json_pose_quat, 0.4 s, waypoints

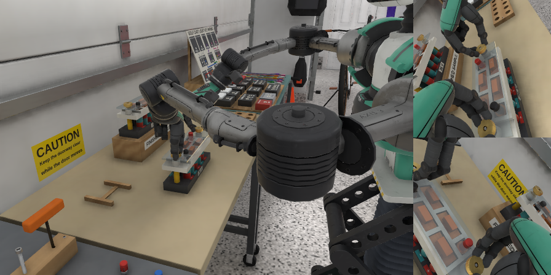R 539 -92 960, 3 1 -100, 91 42 3, 15, tips 12 31 124, 24 63 125, 5 58 123, -10 43 56, -22 42 51. L 541 97 960, 1 -3 -100, -26 96 -3, 17, tips 16 -31 124, 24 -62 125, 6 -62 124, -10 -43 55, -22 -42 51. Base. Camera 278 766 1298, 24 -89 -38, -96 -27 0
{"right": {"position": [0.539, -0.092, 0.960], "rotation": [0.009, 0.538, 0.843, 0.012], "gripper": 0.015, "thumb": [0.012, 0.031, 0.124], "index": [0.024, 0.063, 0.125], "middle": [0.005, 0.058, 0.123], "ring": [-0.010, 0.043, 0.056], "little": [-0.022, 0.042, 0.051]}, "left": {"position": [0.541, 0.097, 0.960], "rotation": [0.005, -0.132, 0.991, -0.014], "gripper": 0.017, "thumb": [0.016, -0.031, 0.124], "index": [0.024, -0.062, 0.125], "middle": [0.006, -0.062, 0.124], "ring": [-0.010, -0.043, 0.055], "little": [-0.022, -0.042, 0.051]}, "base": [0.000, 0.000, 0.000]}

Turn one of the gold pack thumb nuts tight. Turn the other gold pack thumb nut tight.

{"right": {"position": [0.540, -0.089, 0.967], "rotation": [0.010, 0.539, 0.842, 0.013], "gripper": 0.000, "thumb": [0.026, 0.058, 0.113], "index": [0.021, 0.050, 0.120], "middle": [0.005, 0.052, 0.121], "little": [-0.021, 0.041, 0.051]}, "left": {"position": [0.540, 0.095, 0.961], "rotation": [0.003, -0.130, 0.991, -0.015], "gripper": 0.005, "thumb": [0.015, -0.031, 0.124], "middle": [0.006, -0.061, 0.124], "ring": [-0.010, -0.043, 0.056], "little": [-0.021, -0.042, 0.051]}}
